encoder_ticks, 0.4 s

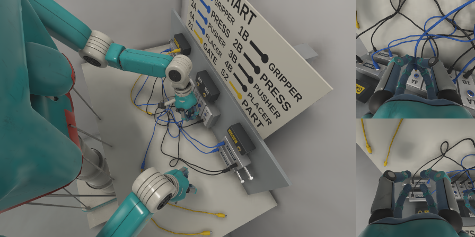R joints -10 22 -16 132 10 -91 -22, 334 -280 160, 44 1 -90, 63 71 31, 30, tips 0 -22 123, 22 0 123, 0 22 123, -22 0 123. L joints 37 -6 -32 71 26 -82 2, 459 -59 146, 12 -34 -93, -71 63 -33, 6, tips 0 6 121, 8 0 122, 0 -13 124, -14 0 123. Torso joints 682. Base. Camera 237 -331 764, 26 40 -88, 91 -40 9
1935,2302,1866,3549,2156,1017,1803,30,0,-22,123,22,0,123,0,22,123,-22,0,123,2471,1977,1679,2850,2343,1111,2067,6,0,6,121,8,0,122,0,-13,124,-14,0,123,682,0,0,2048

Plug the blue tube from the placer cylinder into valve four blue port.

1935,2302,1866,3549,2157,1017,1803,30,0,-22,122,22,0,123,0,22,124,-22,0,123,2497,1972,1682,2782,2362,1145,2020,0,0,-6,113,-12,0,108,0,12,107,10,0,108,682,0,0,2048
